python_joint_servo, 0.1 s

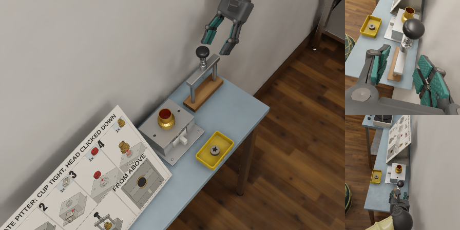R joints 98 35 87 86 -45 -68 -63, 794 22 196, -20 68 -71, 96 29 0, 56. Torso joints 530. Camera 160 470 1118, 47 -20 -86, -52 -85 -9
arm.servo_j([1.716, 0.603, 1.513, 1.506, -0.778, -1.181, -1.096])
arm.gripper.move(0.056)
torso.move(0.530)

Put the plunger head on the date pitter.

arm.servo_j([1.705, 0.591, 1.515, 1.509, -0.788, -1.167, -1.088])
arm.gripper.move(0.042)
torso.move(0.527)
